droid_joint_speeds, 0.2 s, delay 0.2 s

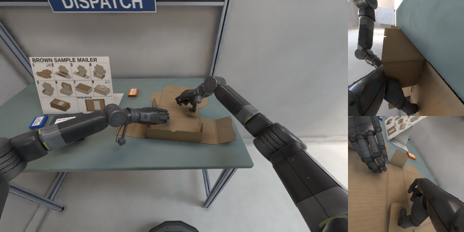R joints 68 17 -54 55 75 -60 -31, 649 -69 17, 6 8 -100, 58 81 10, 30, tips 16 16 107, 16 78 107, 6 44 74, -10 40 66, -21 40 60. L joints 70 43 -82 95 81 -25 -68, 572 85 16, 71 -13 -69, 14 99 -4, 95, tips 16 8 122, 21 -97 126, 4 -106 125, -13 -107 122, -28 -104 102. Torso joints 292. Base. Head -1 42. Camera 93 0 506, 71 -1 -70, -1 -100 0

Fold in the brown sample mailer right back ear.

[0.05, 0.11, -0.06, 0.06, 0.11, -0.02, 0.01, 0.70, 0.000, 0.000, 0.000, 0.000, 0.000, 0.000, 0.000, 0.000, 0.000, 0.000, 0.000, 0.000, 0.000, 0.000, 0.000, 0.00, 0.00, 0.00, 0.00, 0.01, 0.00, 0.00, 0.01, 0.000, 0.000, 0.000, 0.004, -0.012, -0.006, 0.000, 0.000, 0.000, 0.000, 0.000, 0.000, 0.000, 0.000, 0.000, -0.001, 0.000, 0.000, 0.00, 0.00, 0.00]
